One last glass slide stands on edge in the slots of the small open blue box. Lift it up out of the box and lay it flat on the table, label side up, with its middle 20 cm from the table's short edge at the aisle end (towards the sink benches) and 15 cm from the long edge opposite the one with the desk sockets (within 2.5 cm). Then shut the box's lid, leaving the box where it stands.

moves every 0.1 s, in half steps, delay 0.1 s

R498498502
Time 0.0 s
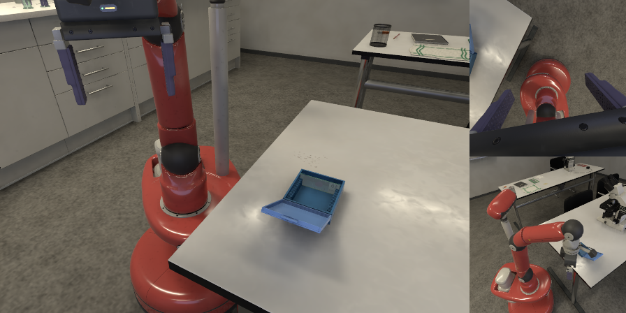C532 R462538354500600500404500472110e460523429

R512506505500504500500
R533516507500510500495
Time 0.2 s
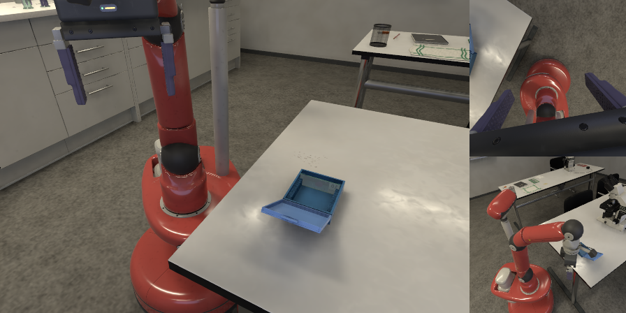C532 R463538354500600500404500473110e460523429

R557526513500516500500
R578536515500522500497
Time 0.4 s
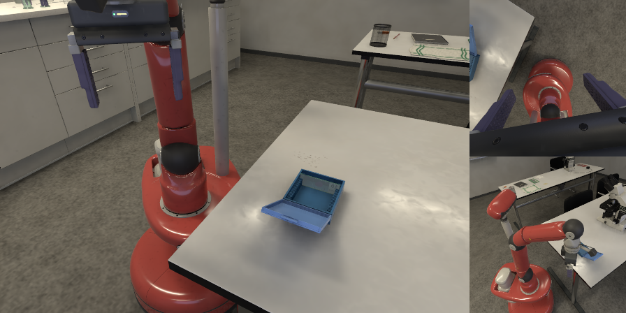C532 R468541355500600500402500478105e460523432

R590542518500526500500
R592544520500528498497
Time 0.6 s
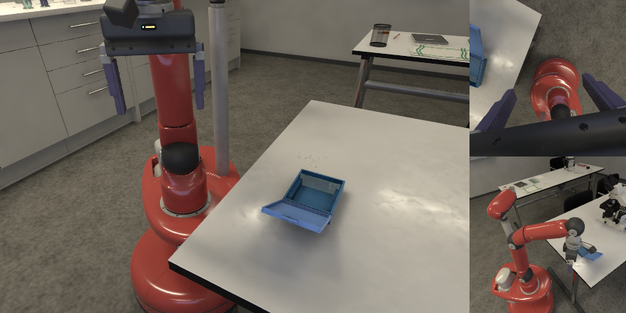C532 R478545357499600500401499487102e461522434

R592544520500528498500
R594542522498528498496
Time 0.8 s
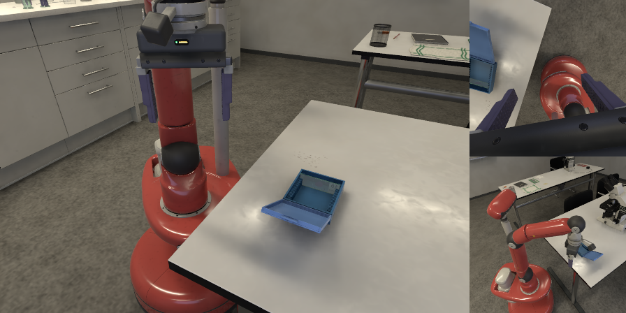C532 R488550359500600501400500498099e461522435

R596542521498528500500
R594542520500528500497
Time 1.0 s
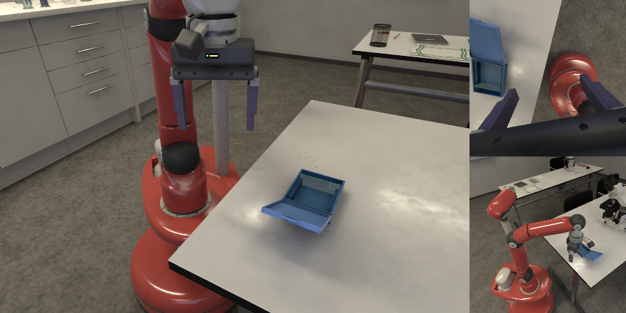C532 R498554361499600500400499508095e462522436

R594544518500526498500
R592544518500526498497
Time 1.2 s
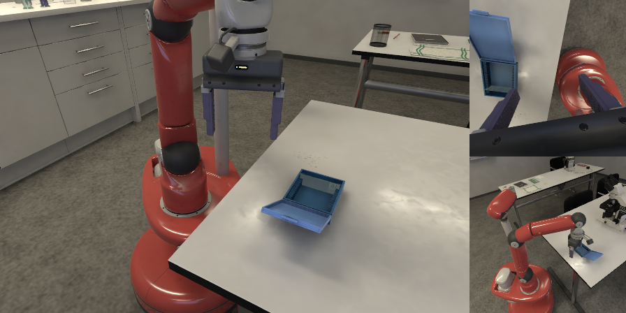C532 R508559362499600500402499517092e464523434

R592544520500528498500
R592542518500528498497
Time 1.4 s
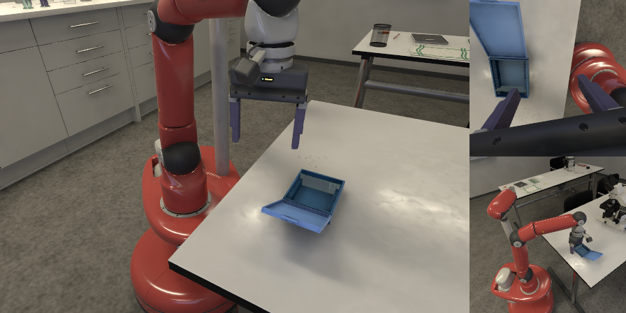C532 R518564364499600500404499527089e466523432

R592542518500528498500
R590542518500526498500
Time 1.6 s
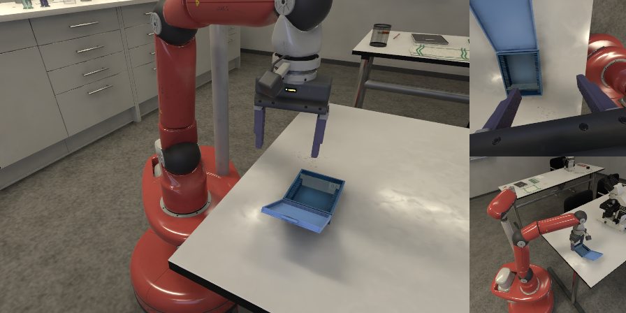C532 R527569366500600500407500536086e468523429

R578536517500524500500
R562528515500520500500
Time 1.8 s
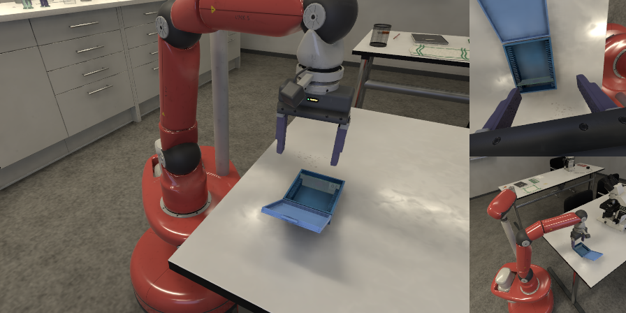C532 R536573368499600500410499545086e472524425

R537516509500512498500
R514506505500504498503
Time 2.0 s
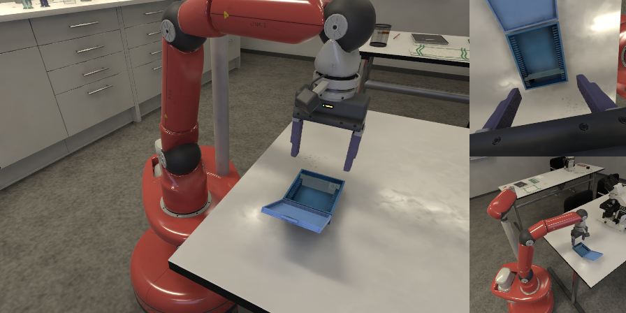C532 R541575369499600500413499549086e474525423

hold
R498498502500500500495
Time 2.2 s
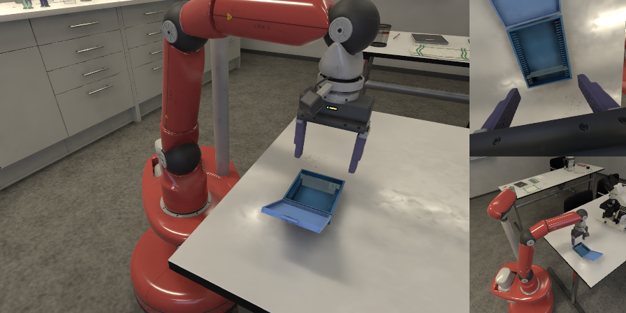C532 R541575369500600500413499549089e474525423

hold
hold
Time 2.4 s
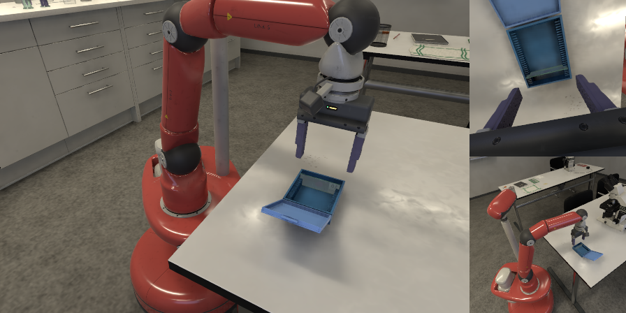C532 R541575369499600500413499549084e474525423

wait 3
R494496501
hold
hold
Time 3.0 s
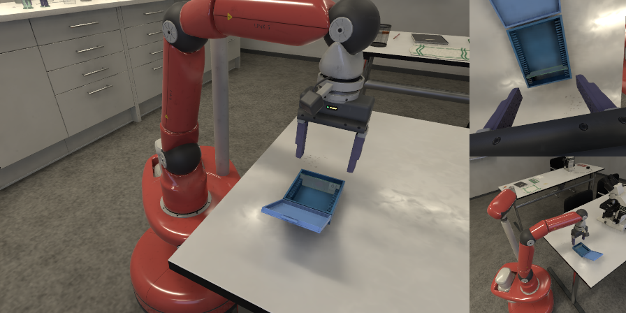C532 R541575369499600500413499549084e474525423

hold
R498510500
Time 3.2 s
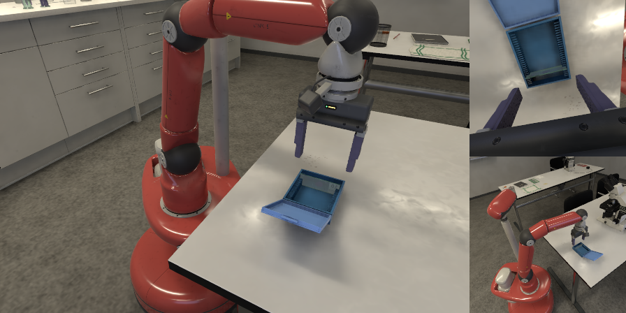C532 R541575369499600500413499549084e474525423

R498522500500498498500
R498530498
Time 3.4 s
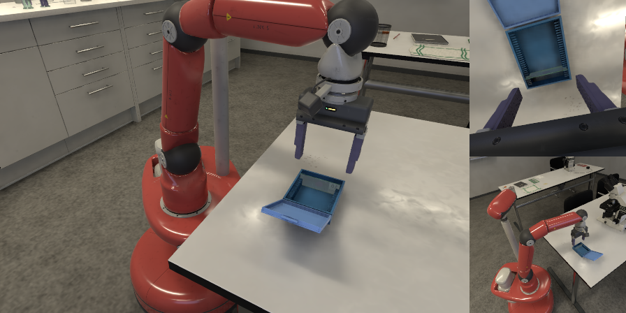C532 R541577369500600500413500549084e473525424

R498534498500498500500
R498530498
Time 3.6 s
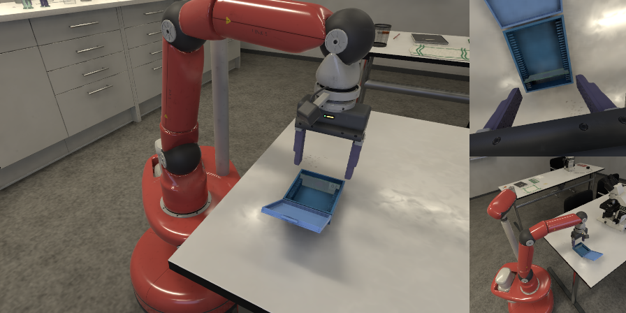C532 R541581368500600500413500548084e473525424

R496522500
R496510500
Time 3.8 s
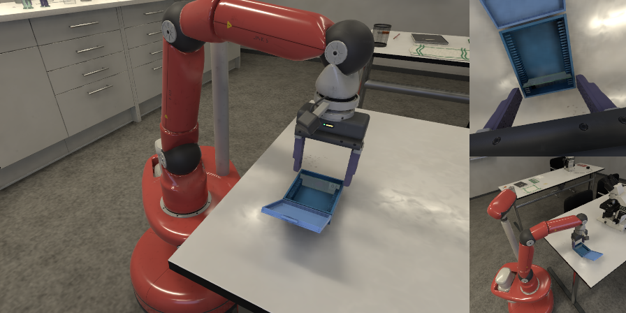C532 R541583368500600501412499548084e473525423

hold
R498498500
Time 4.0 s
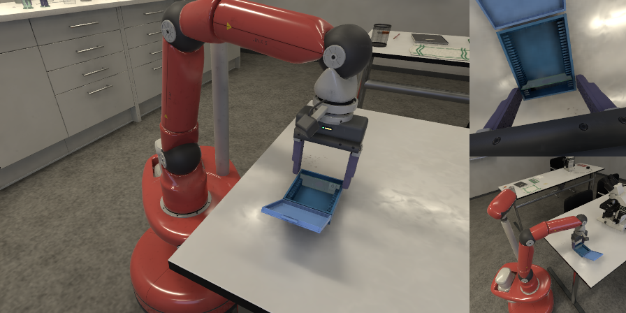C532 R541584368500600500412500548084e473525423

R498498500500498500497
hold
hold
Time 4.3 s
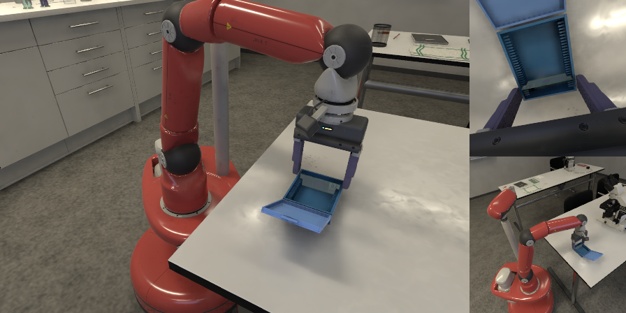C532 R541584368500600501412499547081e473525423

R498498502498500498497
hold
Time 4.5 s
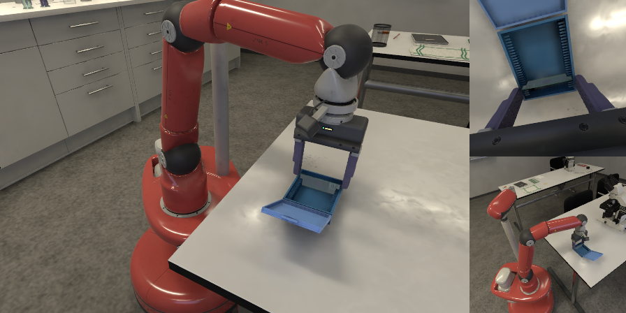C532 R541584368500600500412499547078e473525424

R498498502500500500497
hold
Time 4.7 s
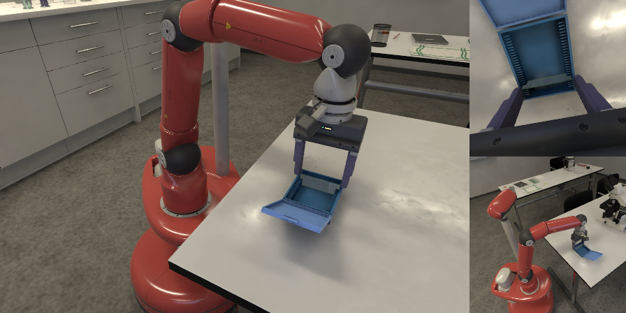C532 R541584368500600500412500547076e473525424

R498498500500500500497
hold
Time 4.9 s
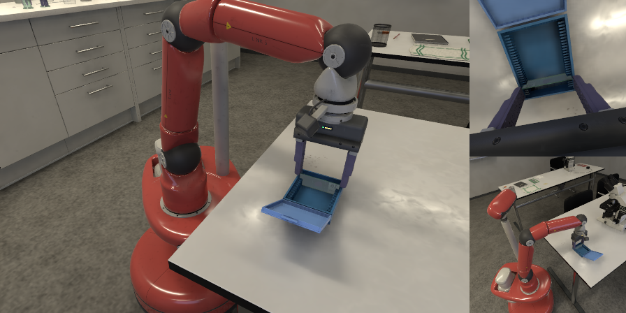C532 R541584368500600500412500547076e473525424

hold
R498488500500502500496
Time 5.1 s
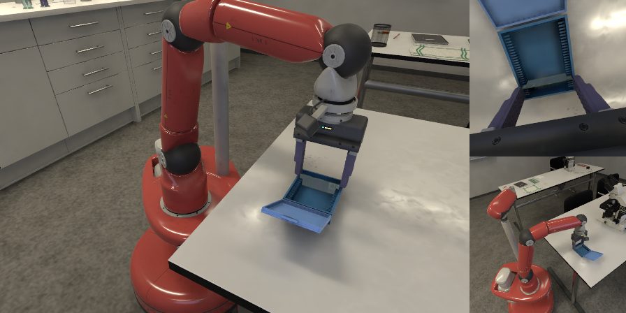C532 R541584368500600500412500547075e473525424

R498470500500500500508
R498454502500500500500
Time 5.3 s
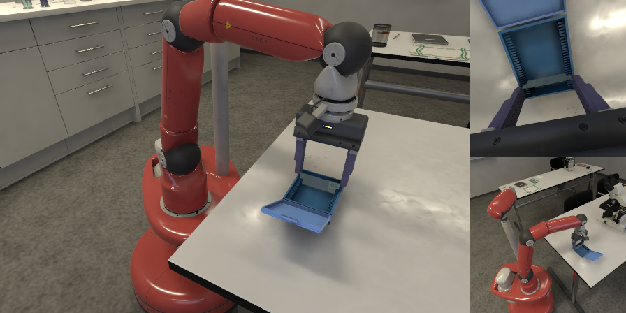C532 R541581368500600500412500548075e473525424

R498448502
R498458500
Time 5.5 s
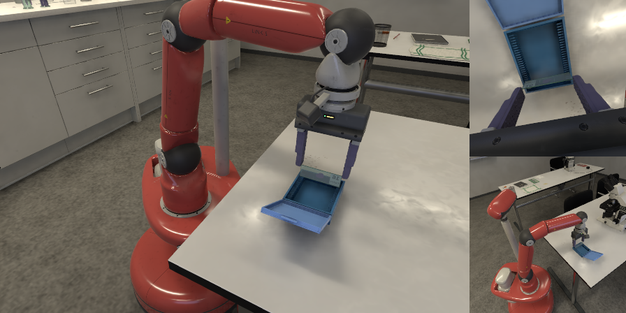C532 R541576368500600500412500548076e473525424

R498478500
hold
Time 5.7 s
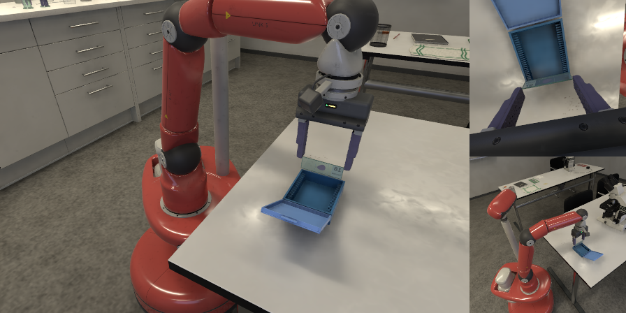C532 R541573368500600500412500548076e474525423

hold
R521496528508500495500
R541494557515500491500
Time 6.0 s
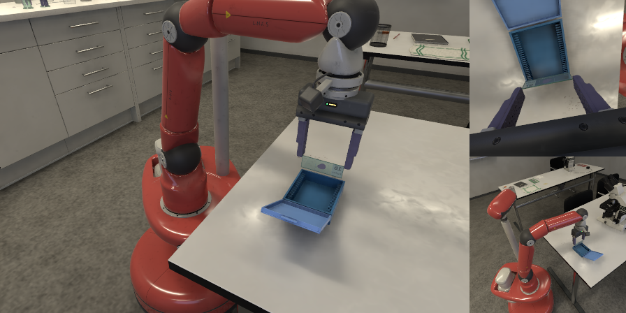C532 R541573368500600500412500548076e474525423

R559494579521500488500
R566494588525500488500
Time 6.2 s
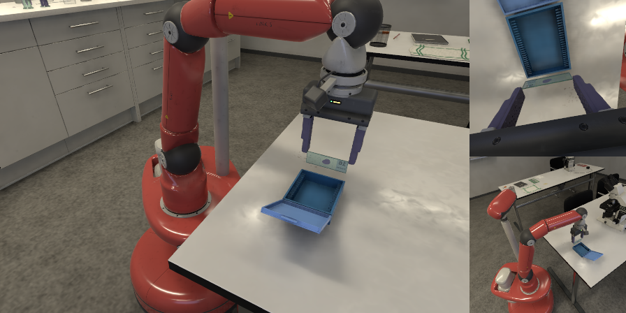C532 R546573375504600507412500548076e475525423

R571494594527500486500
R569496592525500486500
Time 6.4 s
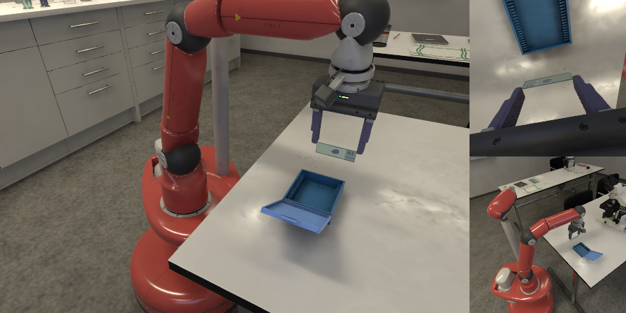C532 R554572385508598516412499548076e477526423

R569500594525500486500
R569504594525500486500
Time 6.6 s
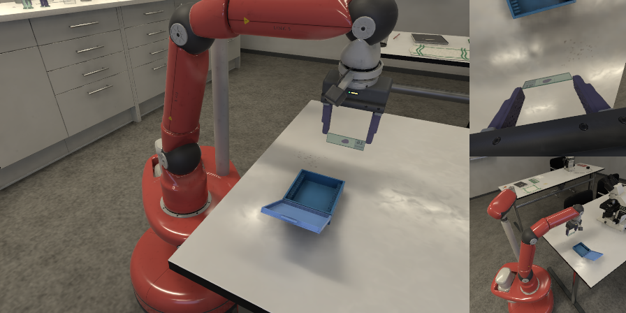C532 R561572394513596524412500548076e478526422

R569510592525500486500
R569516592523500486500
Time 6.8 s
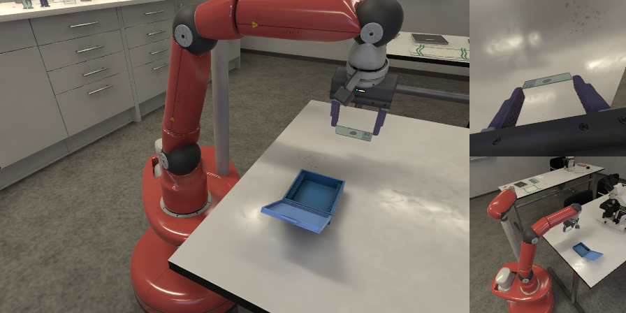C532 R569573404517593532412500548076e480527422

R568522590521500488500
R566526588521500488500
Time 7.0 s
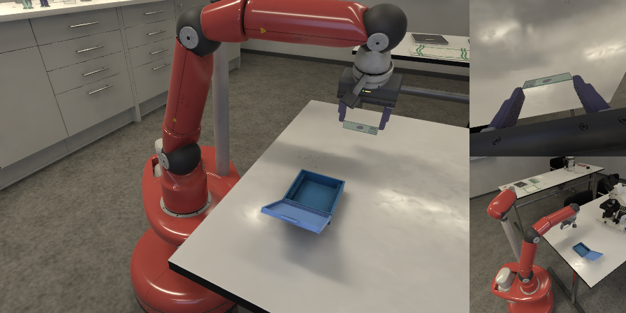C532 R576575413521589540412500548076e483527422

R557532577519500488500
R546534562513502491500
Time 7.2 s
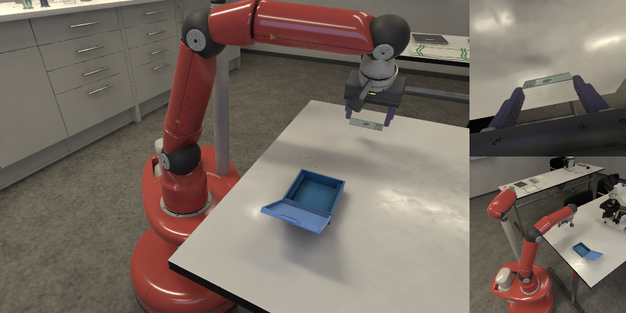C532 R583578422524585546412499547076e485528421

R525534536
R507530509496500500500
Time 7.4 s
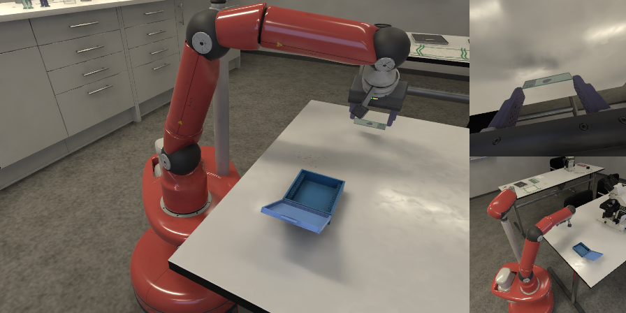C532 R587582428527583549412500548076e487529420

R493524495487500507500
R493520491477500512500
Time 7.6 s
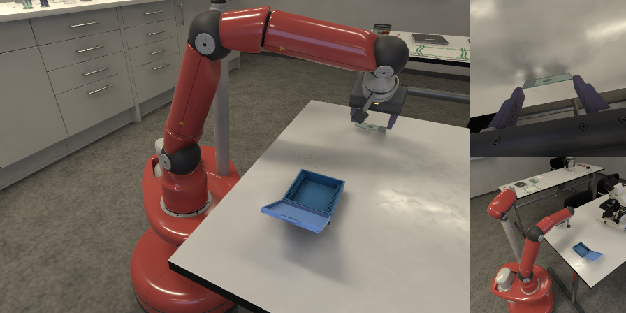C532 R588585428526584548412500548076e488529421

R493518493471500515500
R495516494469500515508
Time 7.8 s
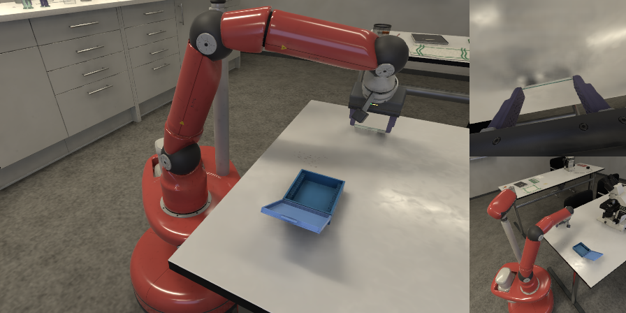C532 R587587427522589540412500548076e489529422

R496514496473500514500
R498510498477500512500
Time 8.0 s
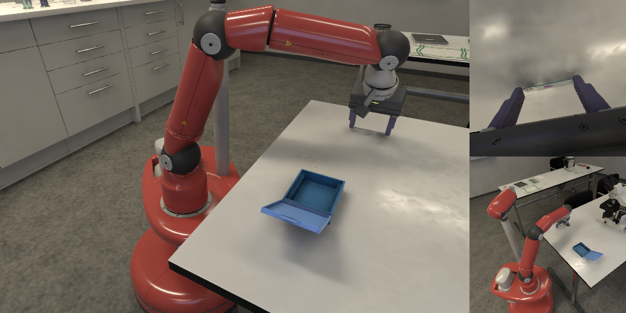C532 R587588426517594531412500548076e491530423

R498506500485500507500
R498502500494500503514
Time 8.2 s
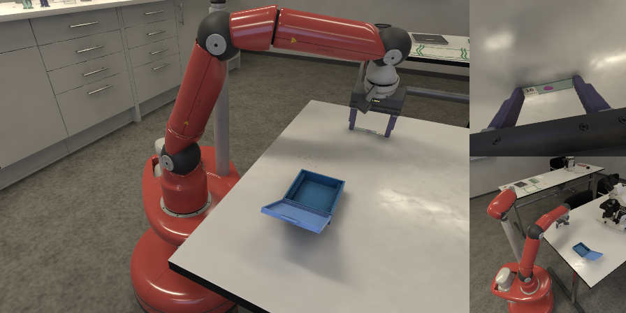C532 R587589426513596524412500548076e492530424

R496500498498500500512
R496500500
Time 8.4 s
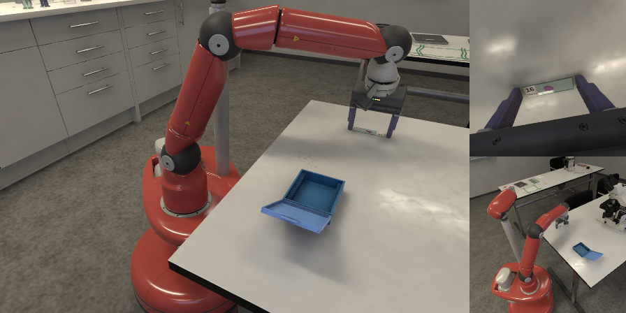C532 R587589426513596523412500548090e492530424

R496500500500500500500
hold
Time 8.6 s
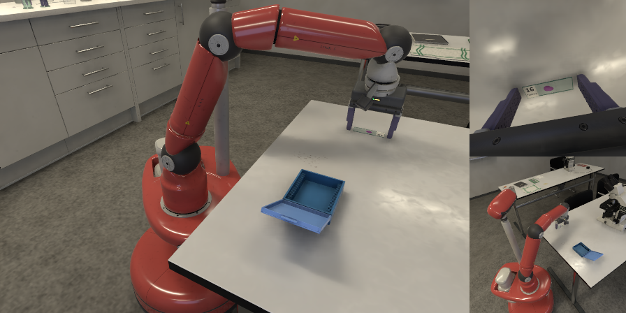C532 R587589426512597523412500548088e492530424

hold
R493474493
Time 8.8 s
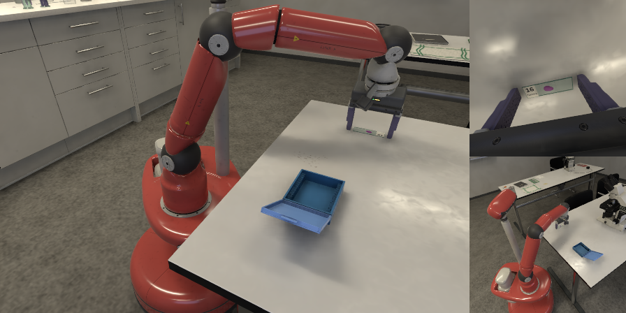C532 R587589426512597523412500548088e492530424

R484450481498500500496
R468438453496500502500
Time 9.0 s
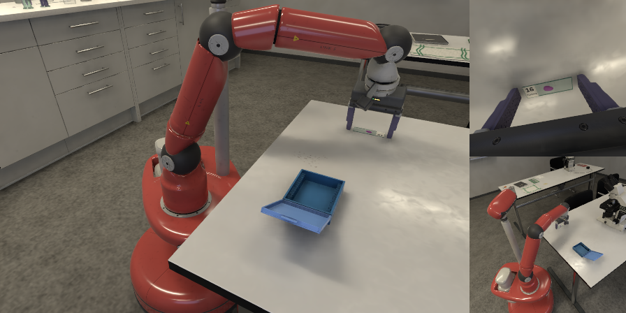C532 R586586425512597523412500548087e491530424

R449446428494500503496
R440454413492500505500
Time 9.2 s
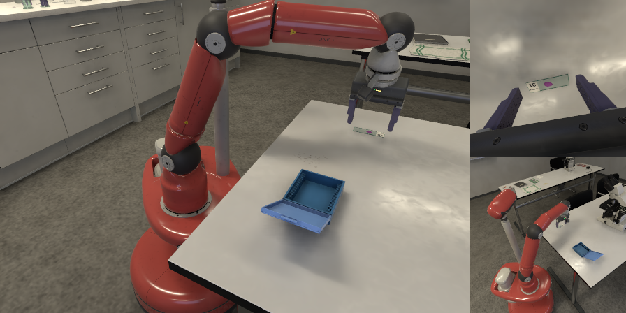C532 R582580419511597521412500548080e489529424

R436458409492500505496
R435464407492500505500
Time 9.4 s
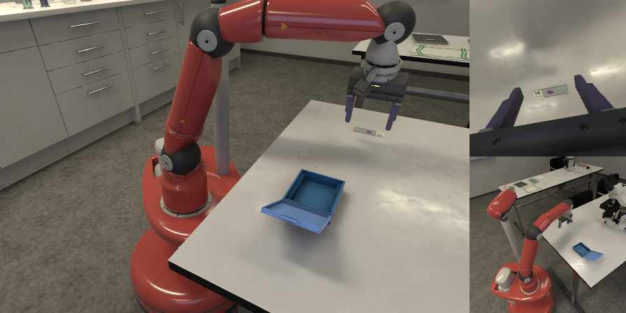C532 R576576410510598518412500548076e486528423

R433466408492500505496
R435468407490500505500
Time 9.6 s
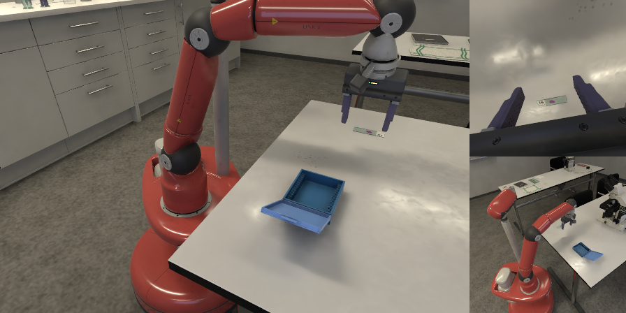C532 R569572400509598516412500548072e483527423

R435472405490500505496
R435478405492500505500
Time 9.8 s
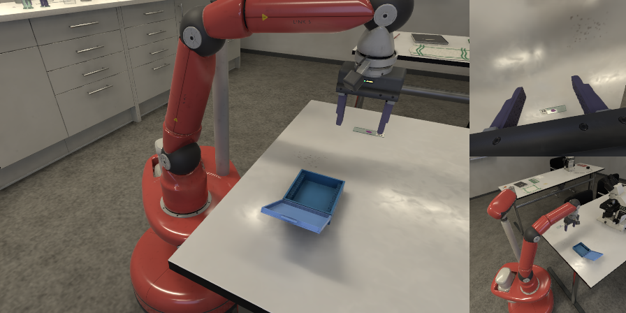C532 R563569391507599513412500548068e481527422

R435482405494500503496
R435488405494500503500
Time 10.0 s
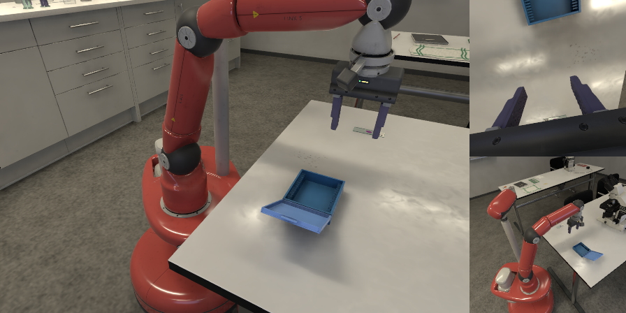C532 R556567381506599511412500548064e480527420

R433490406494500505496
R433494406494500505500
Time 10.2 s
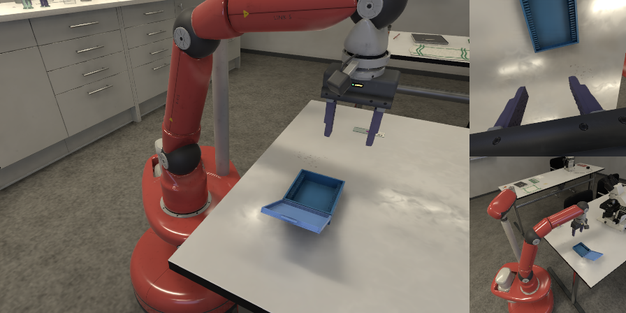C532 R549566371505599509412500548060e479528417

R433498404494500503496
R431500406494500503500
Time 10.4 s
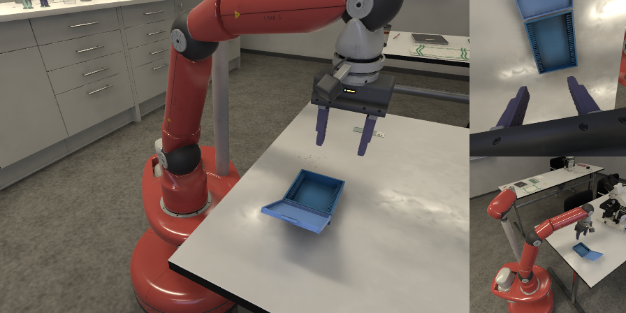C532 R543566361504600507412500548056e479528414

R431500406494500503496
R431500406494500503500
